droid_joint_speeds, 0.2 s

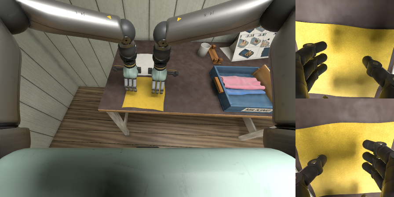R joints 113 14 -120 99 -63 19 -1, 517 -59 872, -2 0 -100, -99 11 2, 63, tips 0 -41 145, 23 39 147, 0 40 147, -23 40 147. L joints 113 17 -121 97 -64 20 -18, 534 88 872, -2 1 -100, 99 -11 -2, 63, tips 0 41 145, 23 -39 147, 0 -39 147, -23 -40 147. Torso joints 656. Base. Head 0 58. Camera 125 0 1368, 53 0 -85, 0 -100 0

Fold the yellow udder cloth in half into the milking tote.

[-0.16, -0.10, -0.16, -0.07, 0.20, -0.15, 0.04, 0.50, 0.000, 0.000, 0.000, 0.000, 0.000, 0.000, 0.000, 0.000, 0.000, 0.000, 0.000, 0.000, -0.19, 0.02, -0.08, 0.01, 0.13, -0.21, 0.02, 0.49, 0.000, 0.000, 0.000, 0.000, 0.000, 0.000, 0.000, 0.000, 0.000, 0.000, 0.000, 0.000, -0.005, 0.000, 0.000, 0.00, 0.00, 0.00]
